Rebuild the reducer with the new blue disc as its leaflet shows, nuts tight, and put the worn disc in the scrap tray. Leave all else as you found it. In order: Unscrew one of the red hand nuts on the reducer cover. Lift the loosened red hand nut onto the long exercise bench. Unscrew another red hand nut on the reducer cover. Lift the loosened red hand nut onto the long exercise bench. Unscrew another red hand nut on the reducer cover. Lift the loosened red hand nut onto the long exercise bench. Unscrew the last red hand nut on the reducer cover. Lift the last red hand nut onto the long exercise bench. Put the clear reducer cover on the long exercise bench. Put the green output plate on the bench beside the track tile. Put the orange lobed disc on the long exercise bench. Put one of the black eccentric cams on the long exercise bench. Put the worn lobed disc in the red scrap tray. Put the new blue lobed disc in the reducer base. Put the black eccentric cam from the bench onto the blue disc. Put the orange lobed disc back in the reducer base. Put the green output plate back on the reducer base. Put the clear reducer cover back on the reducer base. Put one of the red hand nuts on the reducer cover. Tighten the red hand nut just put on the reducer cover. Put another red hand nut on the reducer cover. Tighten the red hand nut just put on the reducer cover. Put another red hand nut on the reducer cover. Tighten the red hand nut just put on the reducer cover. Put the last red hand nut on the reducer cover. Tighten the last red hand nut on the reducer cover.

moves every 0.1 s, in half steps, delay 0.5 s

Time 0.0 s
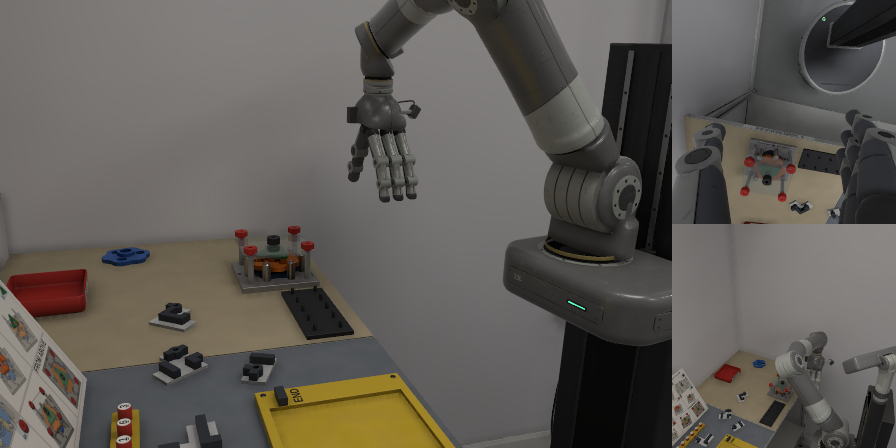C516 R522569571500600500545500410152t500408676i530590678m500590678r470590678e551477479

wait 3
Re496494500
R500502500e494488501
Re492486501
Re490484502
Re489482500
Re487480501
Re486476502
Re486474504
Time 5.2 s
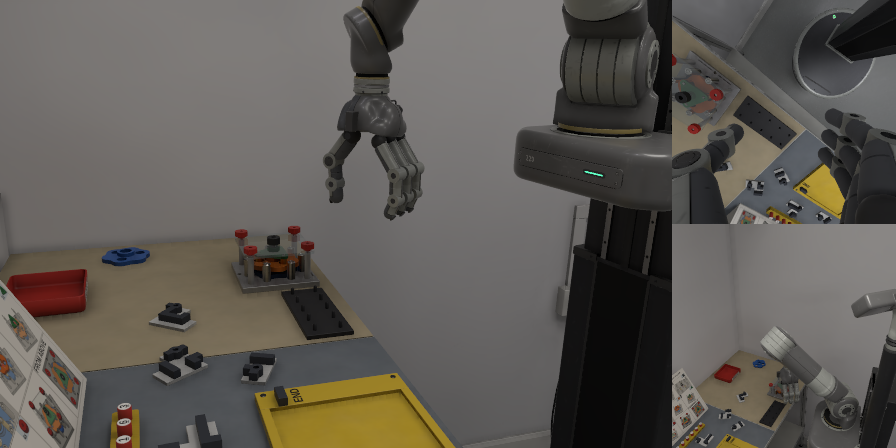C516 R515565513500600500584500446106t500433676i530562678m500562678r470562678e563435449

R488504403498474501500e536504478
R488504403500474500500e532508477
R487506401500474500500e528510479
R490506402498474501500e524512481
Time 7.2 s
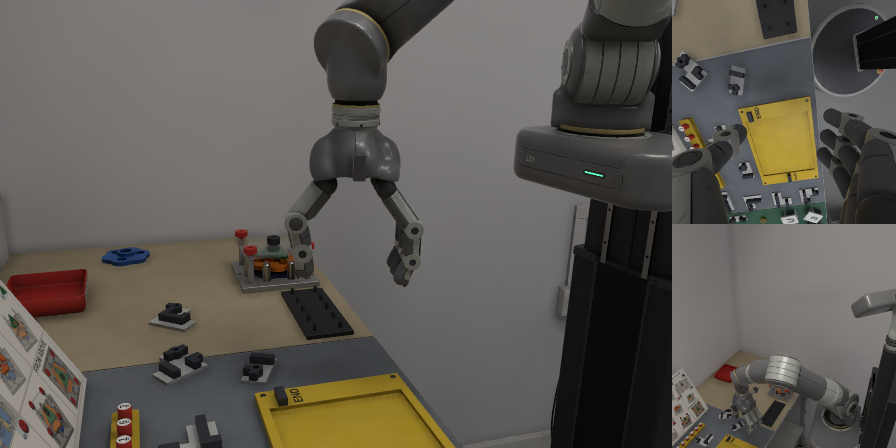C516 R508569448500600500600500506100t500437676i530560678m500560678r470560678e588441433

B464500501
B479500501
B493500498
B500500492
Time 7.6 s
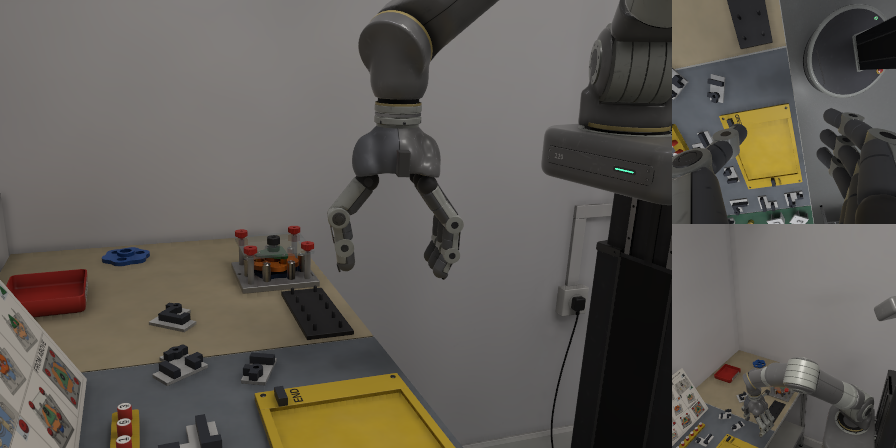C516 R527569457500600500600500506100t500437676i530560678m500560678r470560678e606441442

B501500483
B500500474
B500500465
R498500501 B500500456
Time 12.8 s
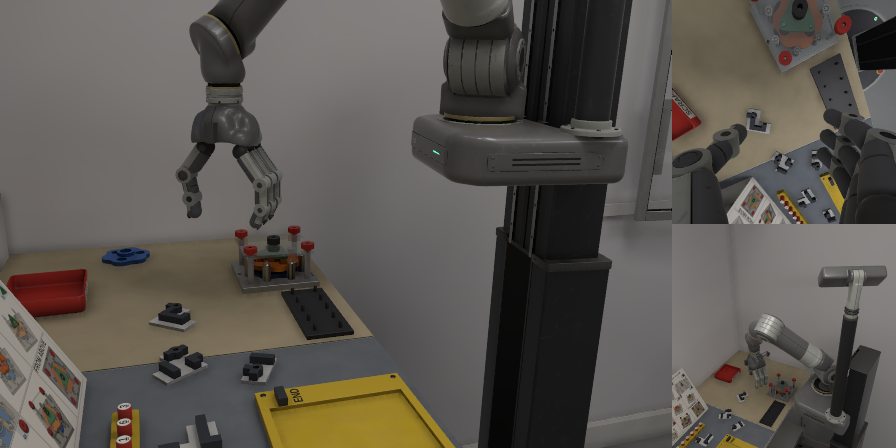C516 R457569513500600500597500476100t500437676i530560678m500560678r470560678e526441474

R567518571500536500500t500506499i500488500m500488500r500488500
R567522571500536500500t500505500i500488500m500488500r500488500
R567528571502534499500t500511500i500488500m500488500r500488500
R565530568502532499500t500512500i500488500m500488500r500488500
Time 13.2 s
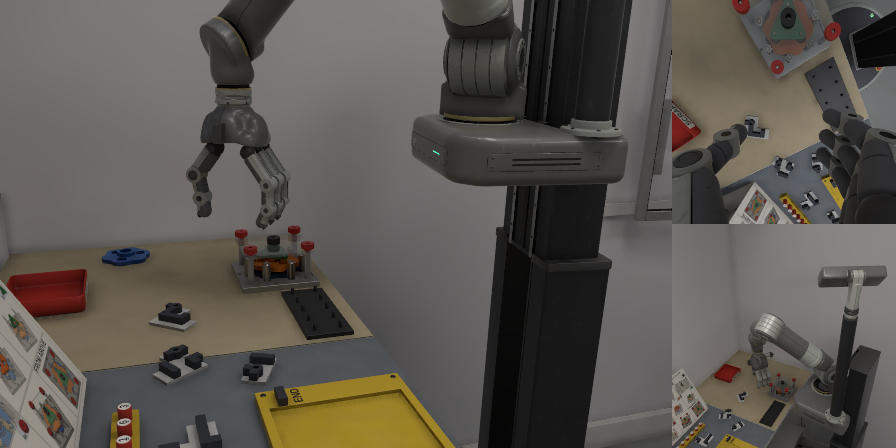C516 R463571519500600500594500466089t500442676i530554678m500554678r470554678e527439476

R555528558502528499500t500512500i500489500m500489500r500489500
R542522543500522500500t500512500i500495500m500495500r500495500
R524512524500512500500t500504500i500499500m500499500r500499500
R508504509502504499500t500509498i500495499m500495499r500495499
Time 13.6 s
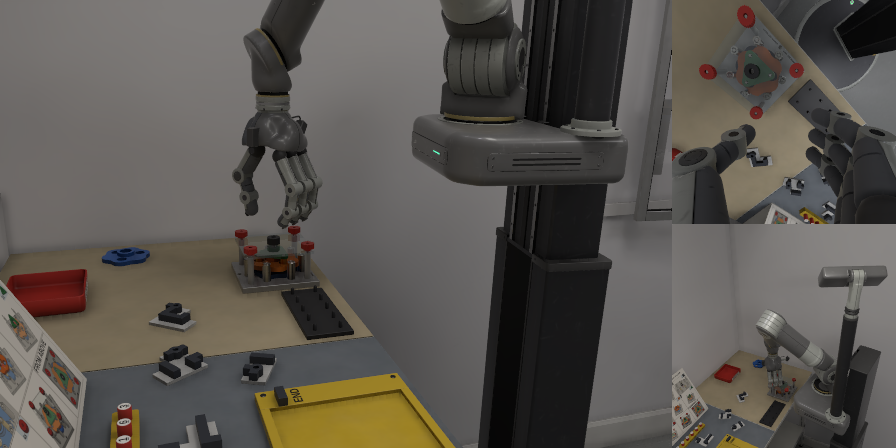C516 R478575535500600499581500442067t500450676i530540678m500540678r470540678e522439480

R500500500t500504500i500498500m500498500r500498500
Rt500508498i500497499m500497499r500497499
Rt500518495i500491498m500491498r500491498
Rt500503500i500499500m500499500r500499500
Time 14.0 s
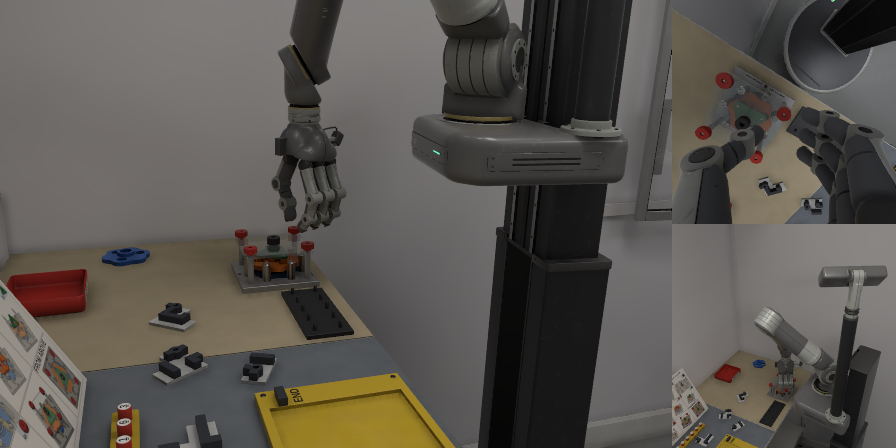C516 R489581546500600499568500427042t500464676i530529678m500529678r470529678e515440484

R498506501t500497501i500502501m500502501r500502501
R498518501t500492503
R498534501
R498548501t500498501
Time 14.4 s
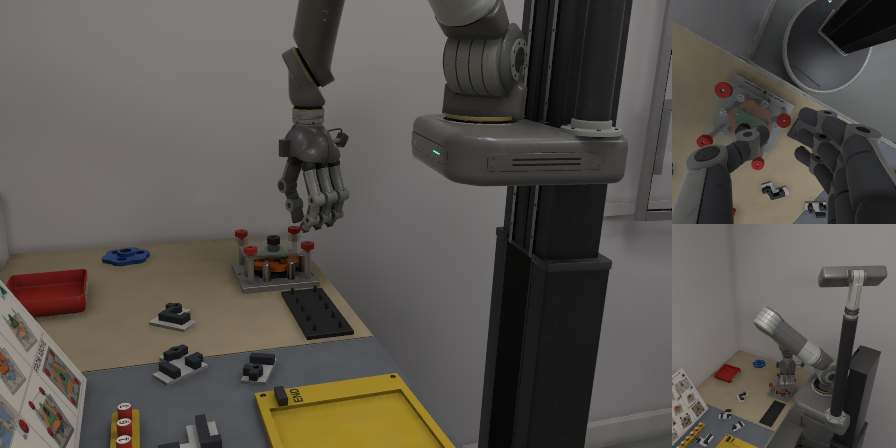C516 R489581546500600500568500427033t500470675i530527677m500527677r470527677e516440483

R500546500
R500530500
R501514502
hold
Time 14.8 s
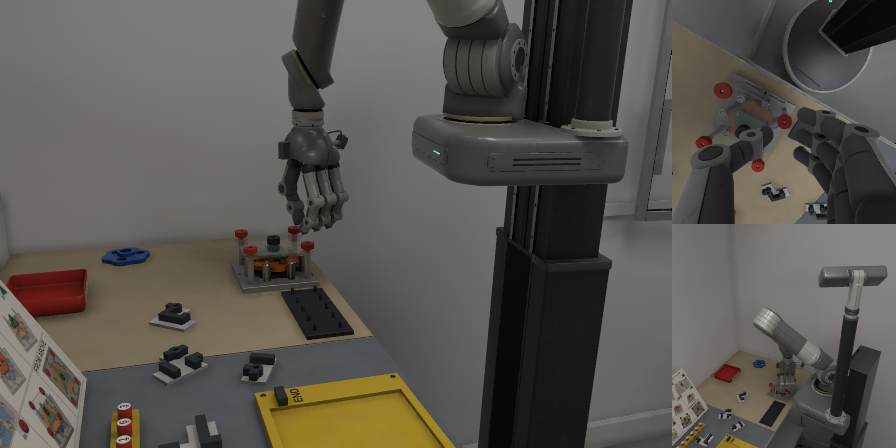C516 R489584547500600500568500427032t500472675i530527678m500527678r470527678e512443484

R500500500
hold
hold
R500500500500498500500t500508500i500492500m500492500r500492500
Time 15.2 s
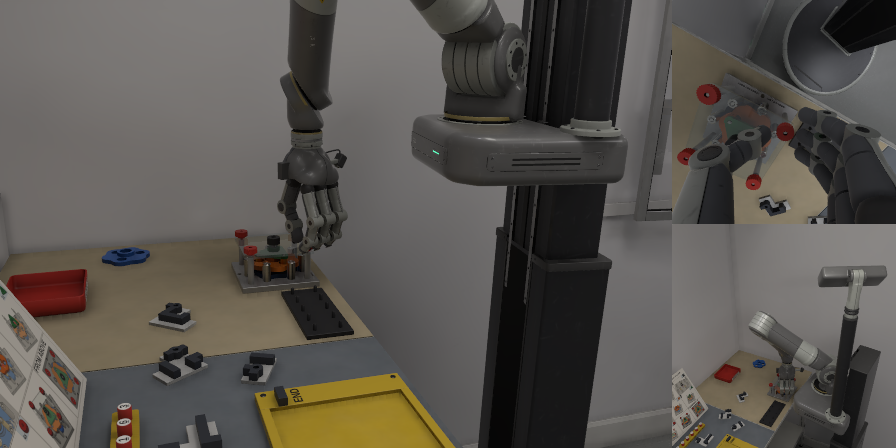C516 R489592547501600500568500427033t500470676i530527678m500527678r470527678e506449484

R497500500500496500500t500512500i500488500m500488500r500488500
R497500500500494500500t500512500i500488500m500488500r500488500
R498500501500490500500t500500499i500502499m500500499r500502499
R498500501500472500500t500501498i500503499m500498498r500503499
R497500500500450500500t500506496i500502499m500495497r500502499
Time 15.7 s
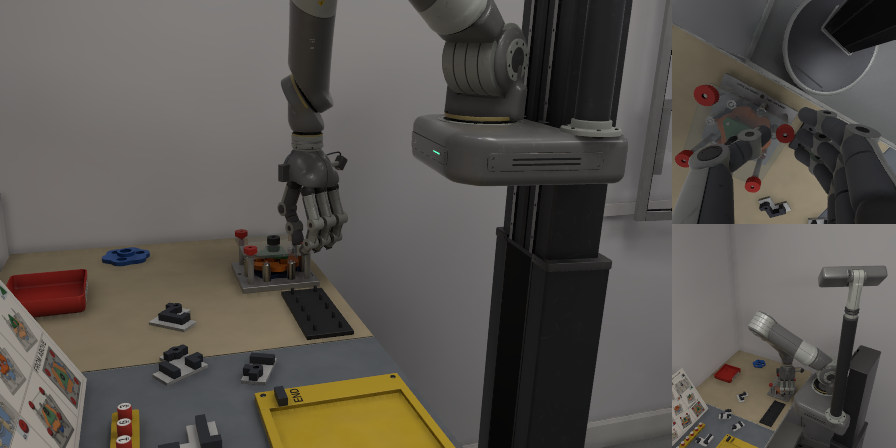C516 R489593547500600500568500427031t500471676i530526678m500526678r470526678e505449484

R500500500500426500500t500509496i500497499r500497499
R500500500500408500500m500493498
R500500500500400500500t500510497i500495499m500490497r500495499
R502498499500396500500t500509497
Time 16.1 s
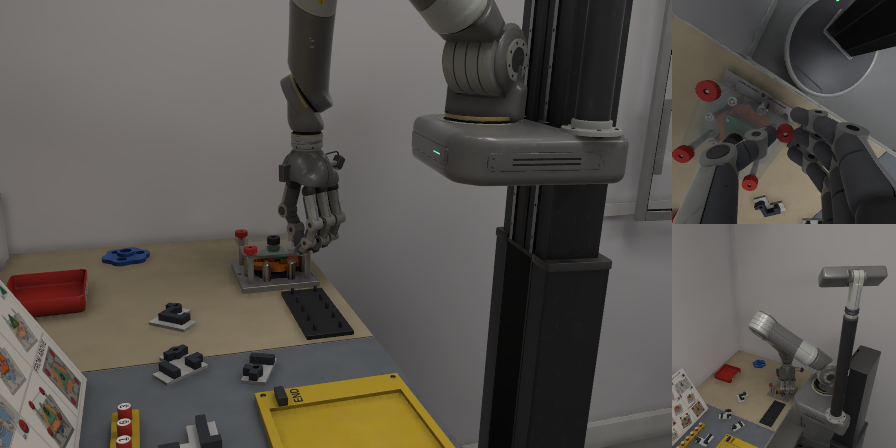C516 R489592547500600500576500436023t500478676i530520677m500524679r470520677e506448485

R502498499500394500500m500489497
R503500500500394500500t500509497i500498500r500498500
R501500502500396500500m500488497
R501498502500396500500
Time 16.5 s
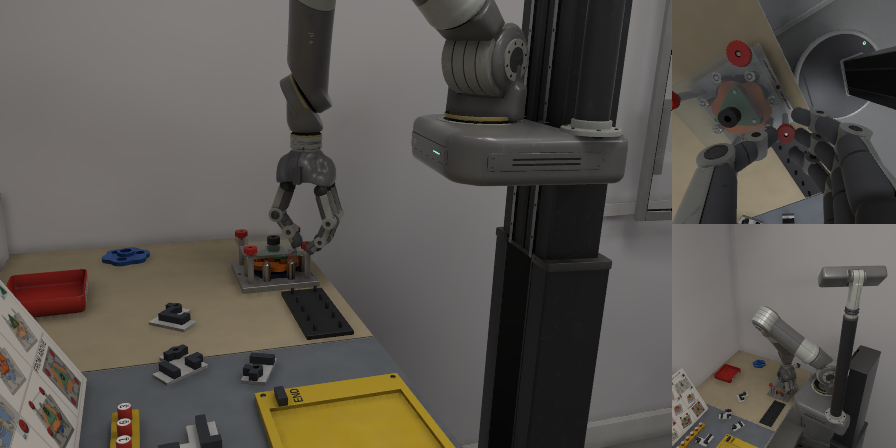C516 R488593546500600500600500496020t500481674i530517677m500524678r470517677e506443491

R501498502500394500500t500510497i500499500r500499500
R501500502499392498500
R501500502499390498500
R501500502500388500500
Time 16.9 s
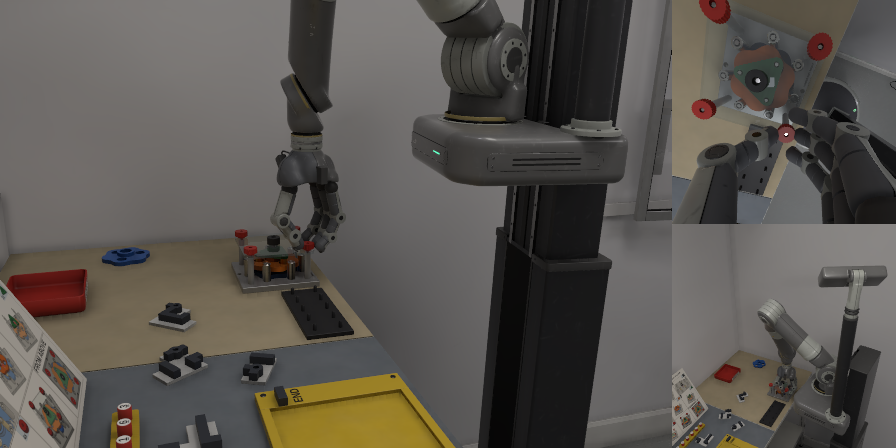C516 R489593546500600500572500569019t500481674i530514676m500523678r470514676e506437500

R500500503498386501500
R500500503500384500500
R500500503500384500500
R500500503499384498500t500511496i500499499m500488496r500499499
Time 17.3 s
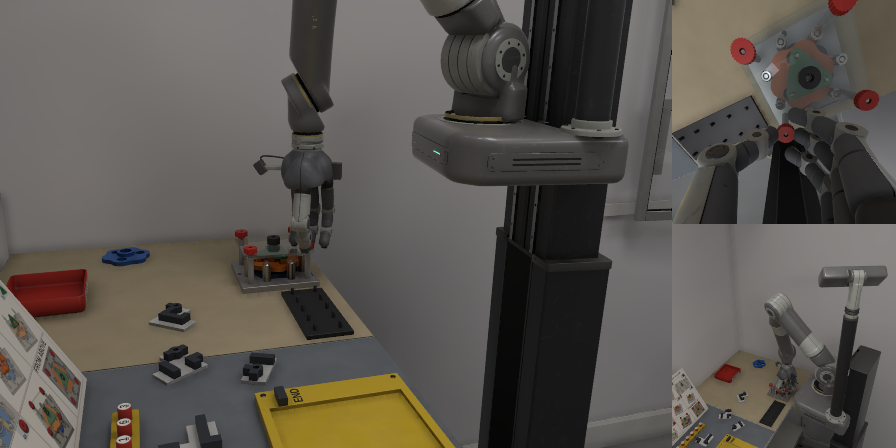C516 R489592546501600500498500600019t500481675i530513676m500523679r470513676e507433511

R500500503499384498500
R497500503500384500500i500499500m500487496r500499500
R498500501498384501500
R498500501499384498500
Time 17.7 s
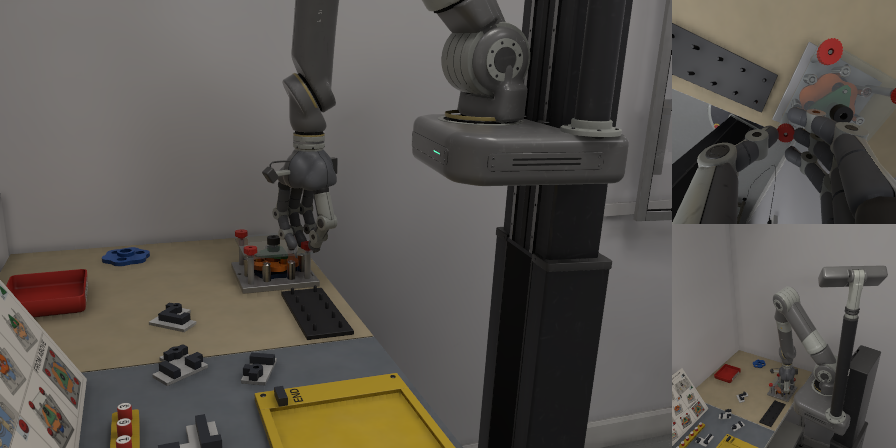C516 R490592546500600501421500562019t500480675i530513676m500523679r470513676e508429523

R498500501499384498500
R497500500500384500500
R497500500500384500500
R497500500500384500500e500500518
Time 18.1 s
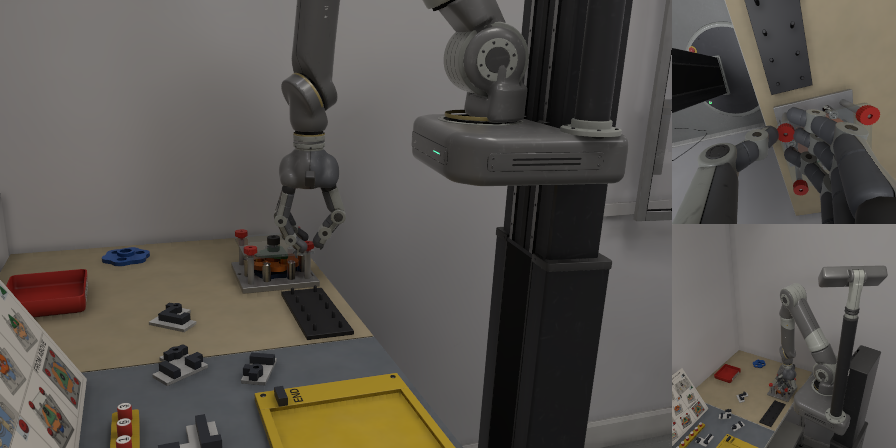C516 R490592547500600500403500477019t500481675i530512676m500523679r470512676e509427533

R497500500500384500500
R499502498500384500500
R499502498499386498500
R499500498499386498500
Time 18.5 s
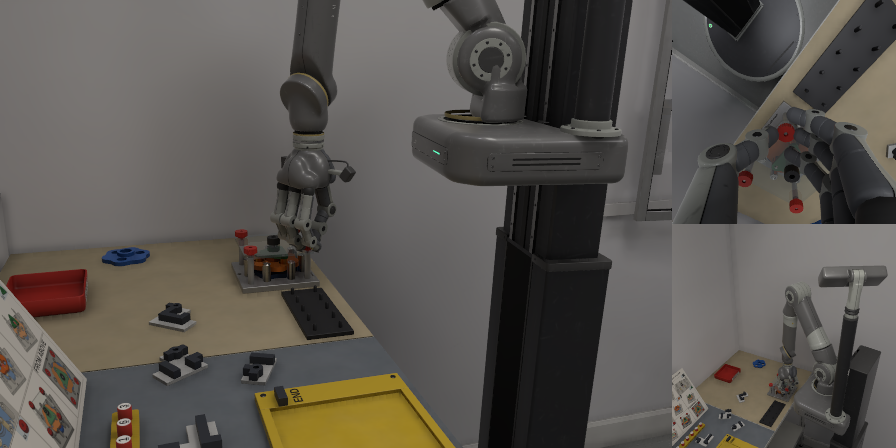C516 R489592547500600500457500410019t500481675i530512676m500523679r470512676e510427539

R500500497500384500500
R500500497500384500500
R502500499500390500500
R502502499500416500500
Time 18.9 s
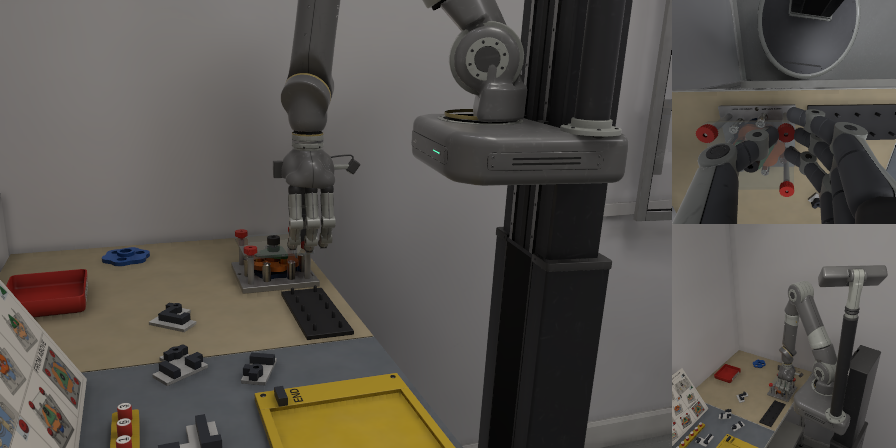C516 R489592547500600500533500406019t500481675i530512676m500523679r470512676e510427543

R500500500500446500500
R501500502500474500500
hold
hold
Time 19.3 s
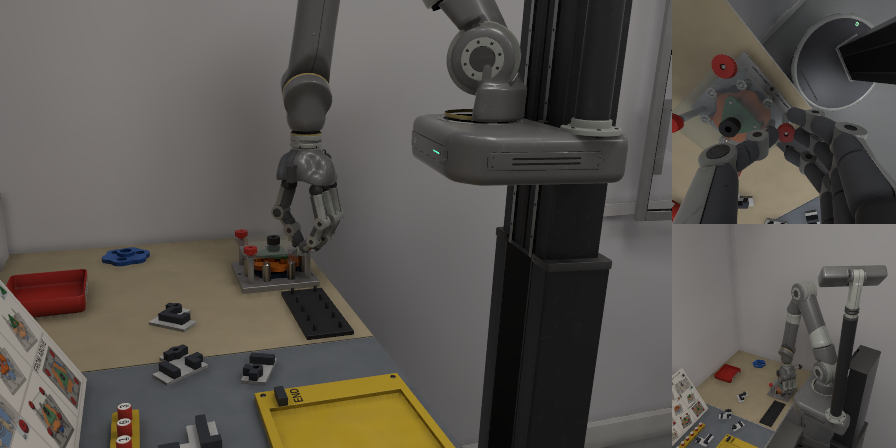C516 R488592547500600500594500466019t500481675i530512676m500523679r470512676e511427548

R501500502500504500500t500508498m500489497
R501500502500508500500t500503499m500496499e502502509
R501502502500516500500t500499500i500501500m500501500r500501500e502502509
R501502502500530500500t500498500i500502500m500502500r500502500
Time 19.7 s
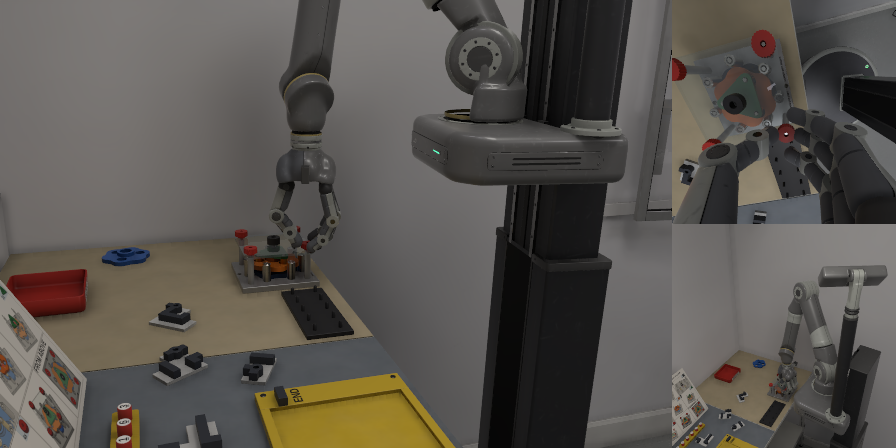C516 R488592546500600500600500502019t500481675i530512676m500523679r470512676e512427551

R501500502500564500500t500497500i500504500m500503500r500504500
R501500502500596500500t500496499i500505500m500504499r500505500
R501500502500610500500t500493500i500510501r500510501
R501500502500610500500t500492500i500510501m500500499r500510501
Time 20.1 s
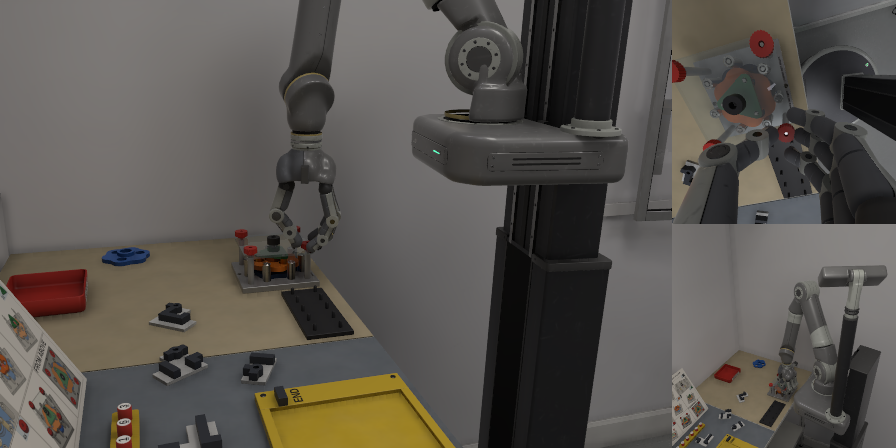C516 R488592546500600500600500498020t500480675i530512676m500524679r470512676e512427552

R501500502500610500500t500495501i500508502r500508502
R501500502500610500500t500499500
R501500502500610500500r500502501
R502500499500610500500t500501500
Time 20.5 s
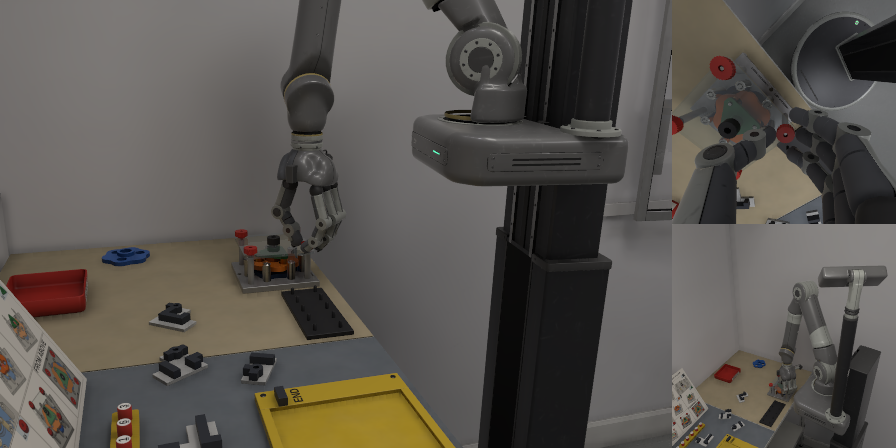C516 R489592547500600500578500437029t500476675i530518676m500528678r470518676e512427549

R502500499500610500500
R502500499500610500500
R502500499500610500500
R502500499500610500500
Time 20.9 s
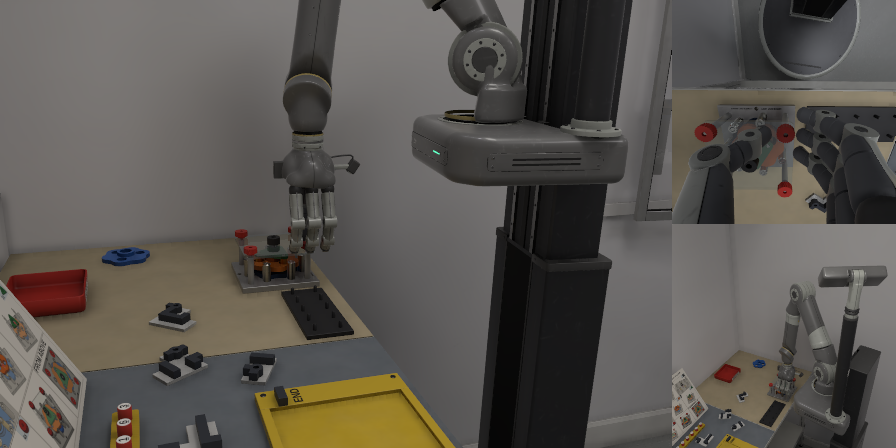C516 R489592547500600500504500400032t500471676i530525678m500527678r470525678e511427545

R502500499500608500500i500501500e497502469
R502500499500608500500
R500498497500610500500
R500500497500610500500
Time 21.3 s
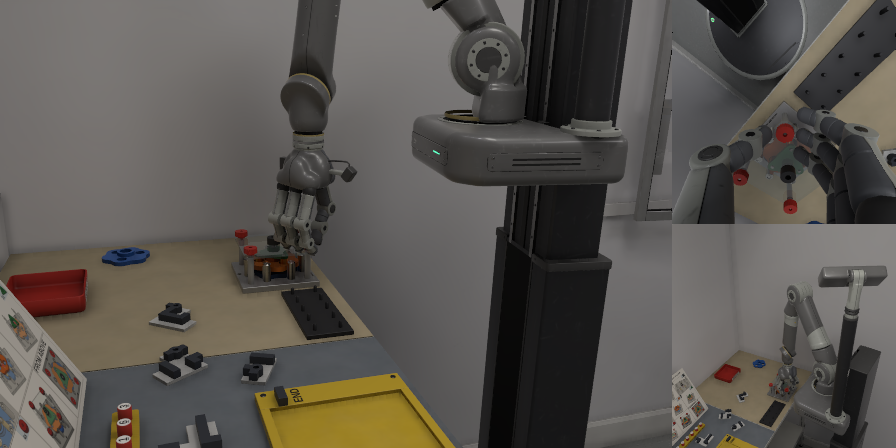C516 R489592547500600500427500432032t500472676i530525678m500527678r470525678e510427540

R500500497500610500500
R499500498500608500500
R499500498500608500500
R499500498500610500500
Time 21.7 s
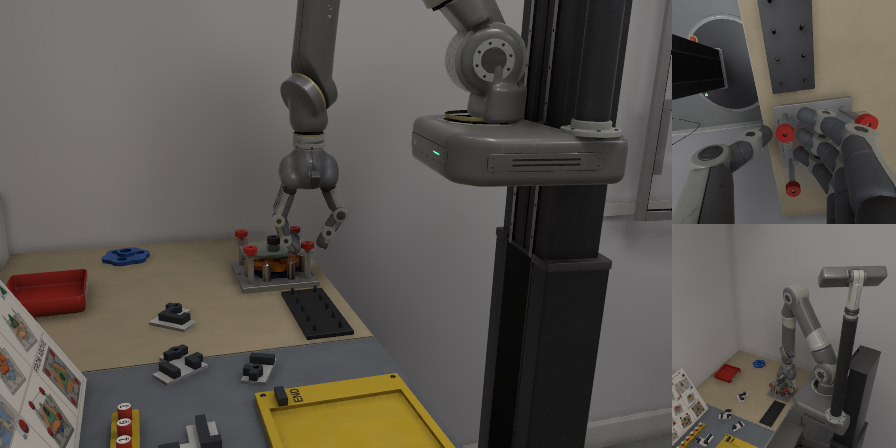C516 R489592546500600500401500510032t500472676i530526678m500527678r470525678e510427533

R497500500500610500500e493514446
R498500501500610500500
R497500500500610500500
R499500498500610500500
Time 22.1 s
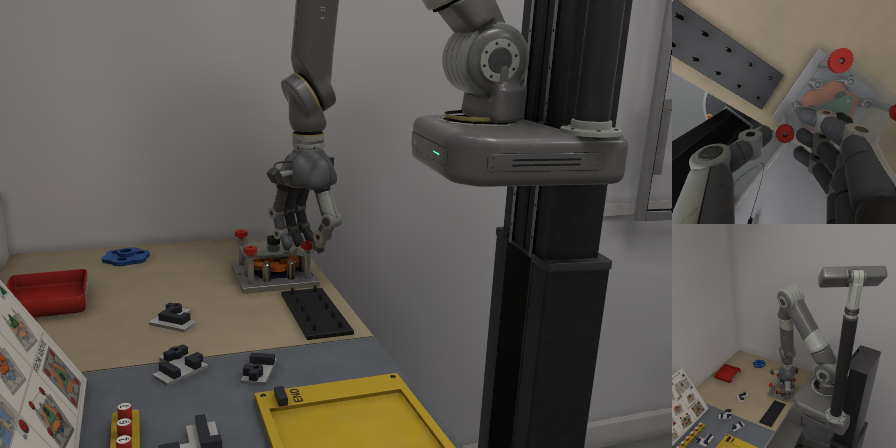C516 R489592546500600500434500575032t500472676i530526678m500527678r470526678e509428527

R498500501503608500500
R498500501502604499500
R498500501500604500500
R498500501500606500500
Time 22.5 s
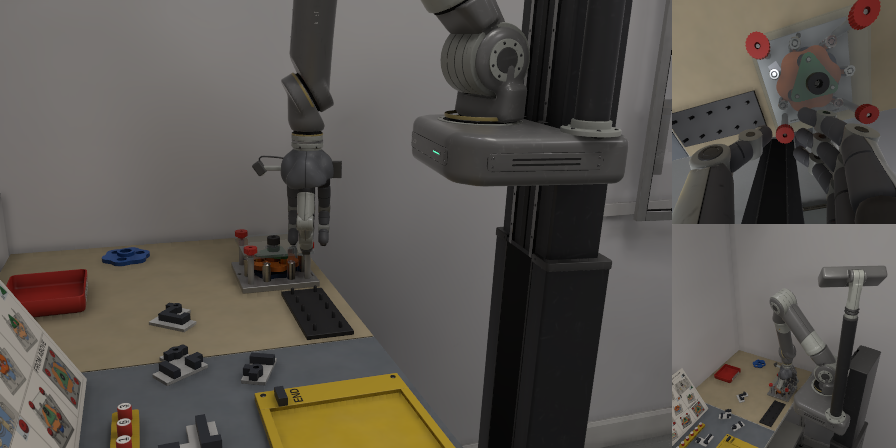C516 R489592546500600499524501597032t500472676i530526678m500527678r470526678e507432513

R500500503500606500500
R500500503503604500500
R501500502502604499500
R501500502500606500500
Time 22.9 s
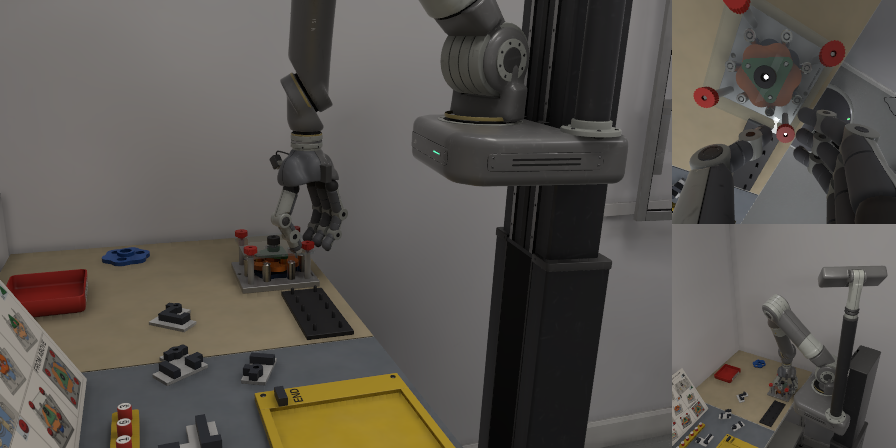C516 R489592546500600500582500558032t500472676i530526678m500527678r470526678e506435505

R500500503500590500500
R501500502500564500500
R501500502500536500500
R500500500500514500500
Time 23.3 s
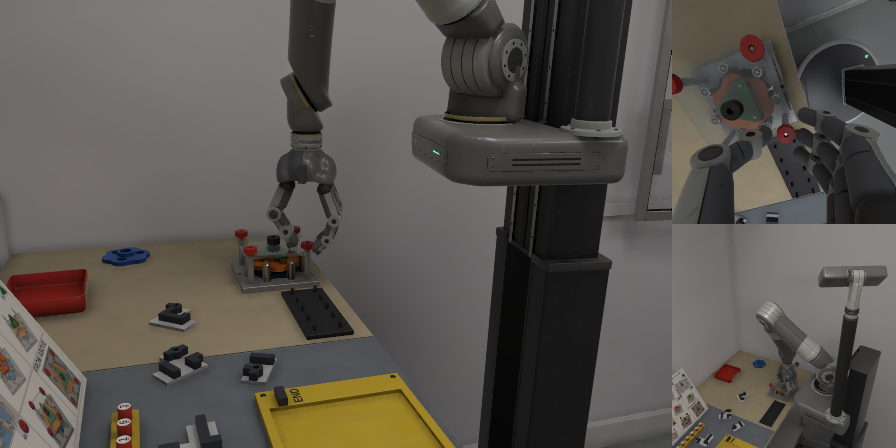C516 R489592547500600500598500480032t500472676i530526678m500527678r470526678e506440495

hold
hold
Ri500499500m500499500r500499500
R500500500500496500500t500508500i500491500m500491500r500491500
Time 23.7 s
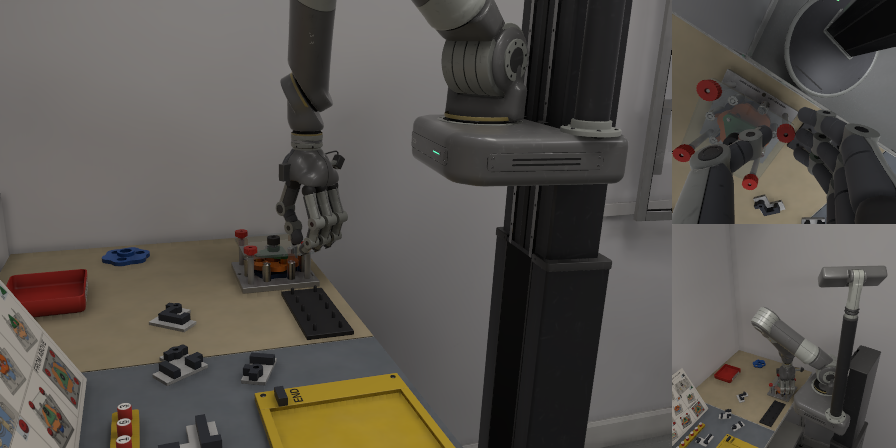C516 R489592547500600500568500427032t500472676i530526678m500527678r470526678e506446488

Rt500511500i500488500m500488500r500488500
R500500500500494500500t500511500i500489500m500489500
R500500500500488500500t500499499i500502499m500500498r500502499
R498502501500470500500t500502498i500503499m500497498r500503499
R498502501500450500500t500507495i500501498m500495496r500501498
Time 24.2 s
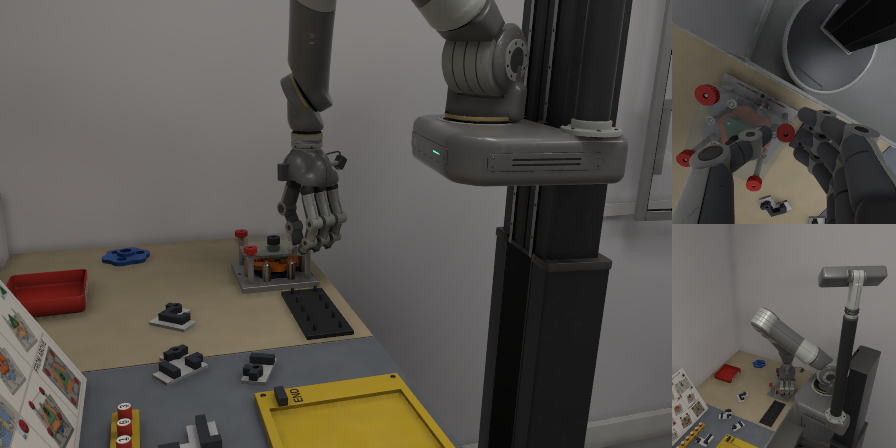C516 R489592547500600500568500426031t500472676i530526678m500526678r470525678e506446488

R500500500500426500500m500494498
R500500500500404500500t500509497i500495499m500491498r500495499
R500498500500396500500
R502498499500396500500
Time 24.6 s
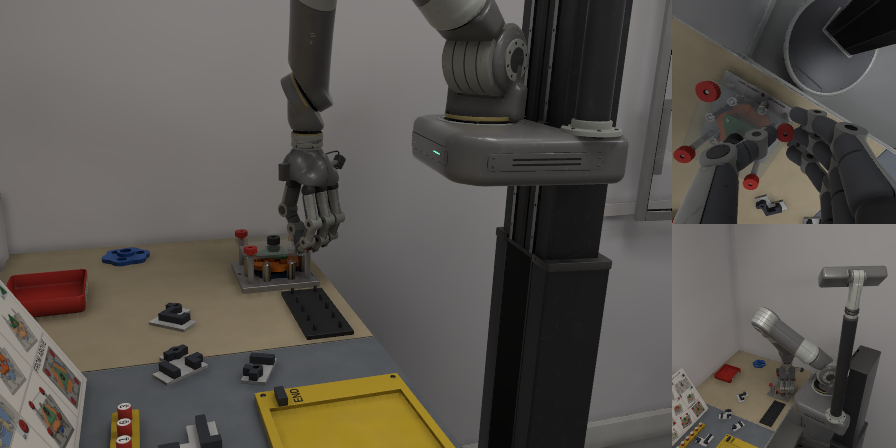C516 R489592547500600500572500430021t500479676i530516678m500522680r470515678e506445488

R502498499500394500500m500490497
R502500499500394500500t500509497i500499500m500489497r500499500
R502500499498394501500
R501498502498392501500i500499500
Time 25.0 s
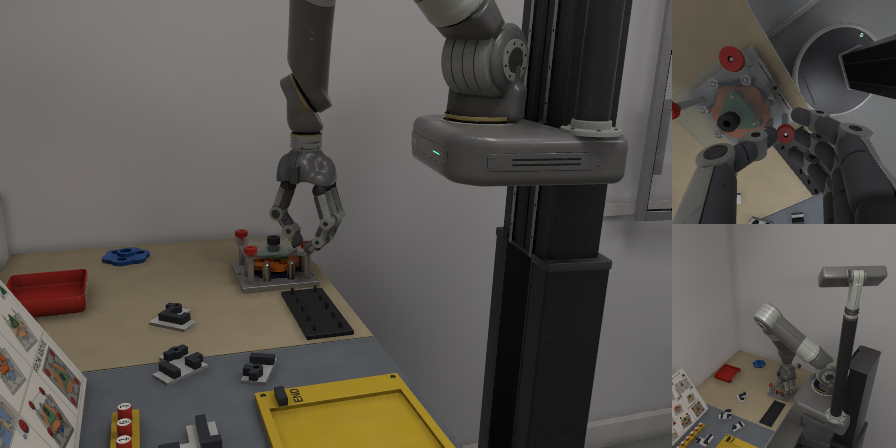C516 R488592546500600500599500488020t500480674i530516676m500523678r470515676e506440496

R501500502500390500500r500499500
R501500502500390500500
R501500502500390500500
R501500502500386500500
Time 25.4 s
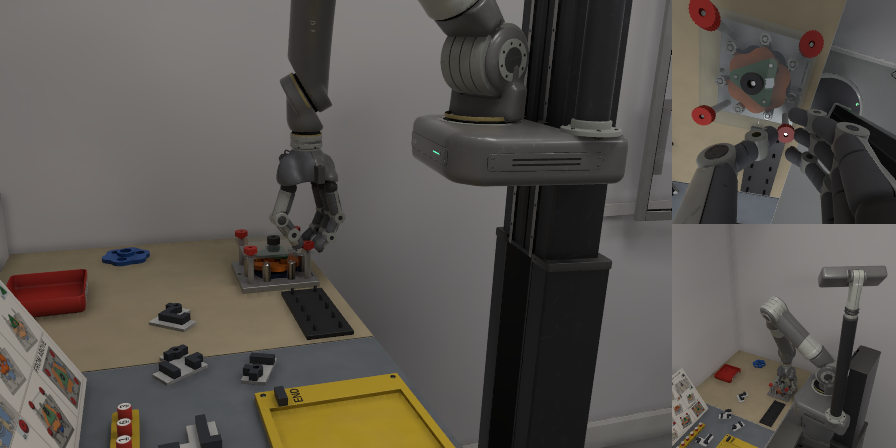C516 R489592546500600500583499555019t500480674i530514676m500523678r470513676e506436503

R501500502499384498500
R500500503499384498500e502490546
R500500503500384500500
R500500503500384500500
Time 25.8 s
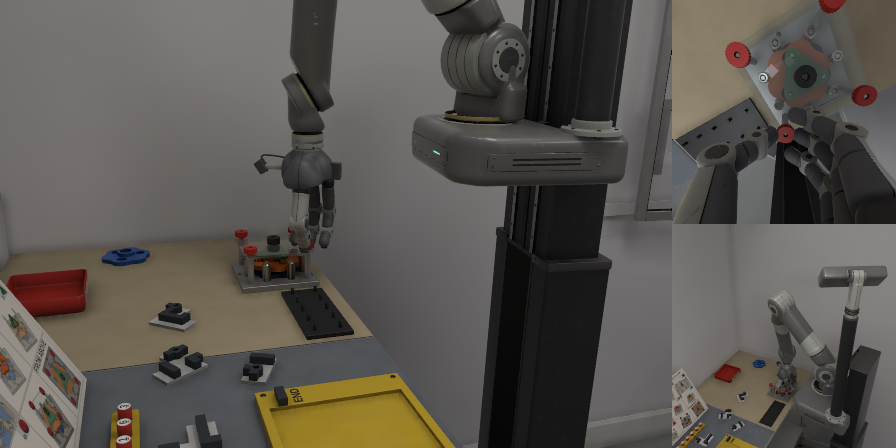C516 R489592546500600500504500600019t500480675i530513676m500523679r470512676e508430517

R500500503499384498500
R500500503499386498500
R498500501500386500500
R498500501500384500500
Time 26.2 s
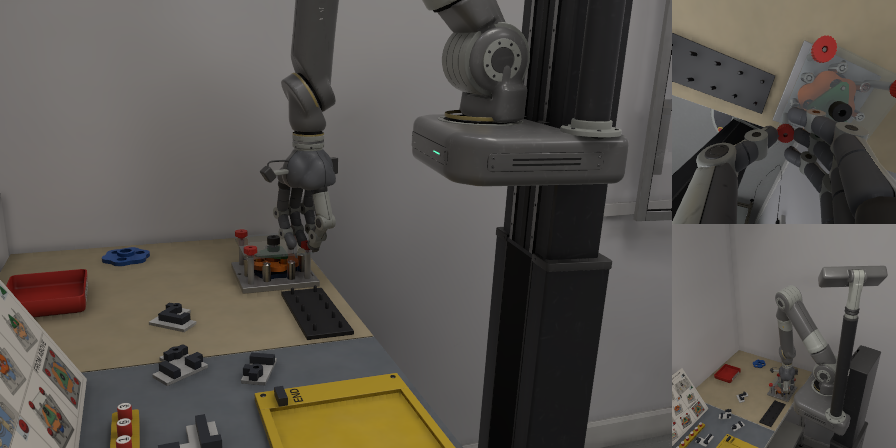C516 R489592546500600500433500574019t500480675i530513676m500522679r470512676e508428525

R498500501499384498500
R498500501499384498500
R498500501500384500500
R497500500500386500500
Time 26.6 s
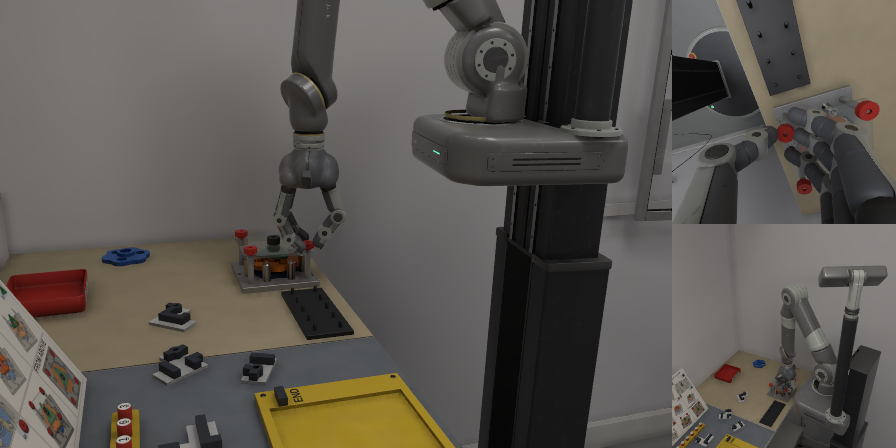C516 R490592547500600500400500495019t500480675i530513676m500522679r470512676e510427534

R497500500500386500500e500502516
R497500500500384500500
R499500498500384500500
R499500498500386500500
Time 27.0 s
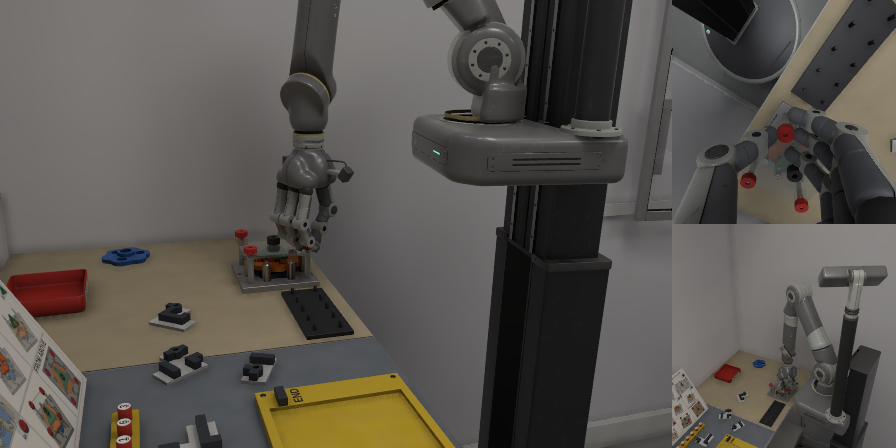C516 R489592547500600500451500413019t500480675i530513676m500523679r470512676e511427542

R499500498500386500500
R499500498500386500500
R500500500500394500500
R500500500500422500500
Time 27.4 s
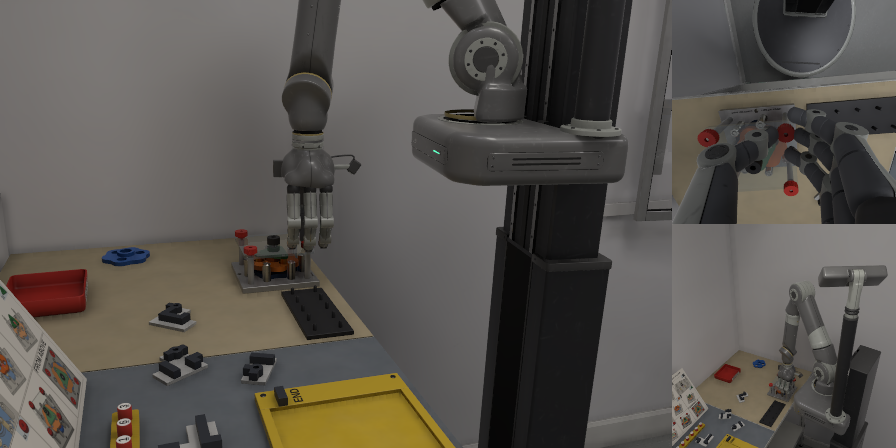C516 R489592547500600500537500407019t500480675i530513676m500523679r470512676e511427546

R500500500500452500500
R500500500500478500500
Rt500509497i500499500m500488496
hold
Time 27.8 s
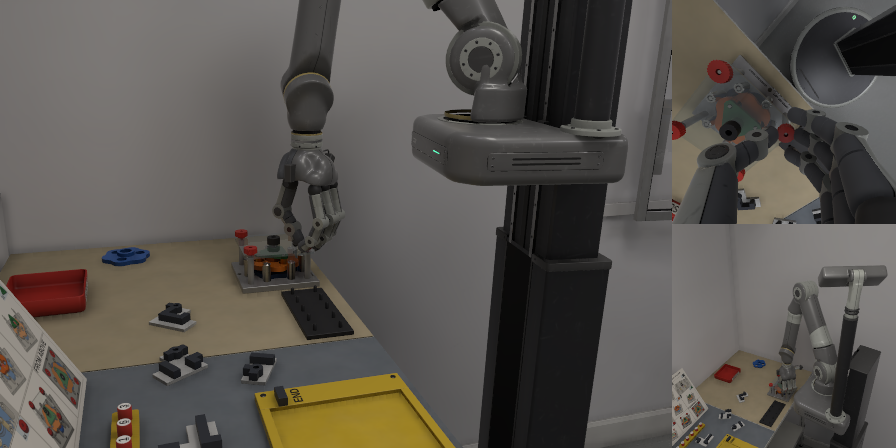C516 R488592547500600500595500470019t500481675i530513676m500523679r470512676e512427552

hold
R501500502500502500500t500506498m500492498
R501500502500506500500t500501500m500498500
R501500502500514500500t500499500i500502500m500501500r500501500
